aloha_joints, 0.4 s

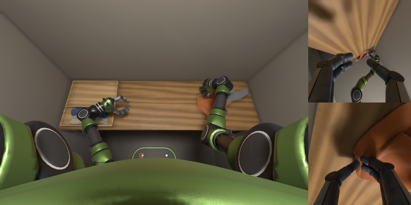R joints 24 13 73 36 -65 115, 561 -370 32, 0 0 -100, -85 -53 0, 1, tips 0 -8 145, 12 10 146, -12 10 146. L joints 33 -14 96 89 -81 120, 418 175 140, 20 -82 -54, 79 -19 58, 32, tips 0 25 145, 12 -24 147, -12 -24 147. Torso joints 795. Base. Head 0 66. Camera 93 0 918, 41 0 -91, 0 -100 0
[0.569, -0.241, 1.674, 1.553, -1.415, 2.094, 0.25, 0.000, 0.025, 0.145, 0.012, -0.024, 0.147, -0.012, -0.024, 0.147, 0.418, 0.227, 1.267, 0.626, -1.140, 2.000, 0.01, 0.000, -0.008, 0.145, 0.012, 0.010, 0.146, -0.012, 0.010, 0.146, 0.795, 0.000, 0.000, 0.000, 0.001, 1.150]

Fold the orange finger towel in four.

[0.569, -0.241, 1.673, 1.553, -1.415, 2.094, 0.26, 0.000, 0.026, 0.145, 0.012, -0.024, 0.147, -0.012, -0.024, 0.147, 0.413, 0.198, 1.417, 0.596, -1.236, 2.081, 0.00, 0.000, 0.019, 0.128, 0.012, -0.012, 0.135, -0.012, -0.011, 0.135, 0.795, 0.000, 0.000, 0.000, 0.002, 1.149]
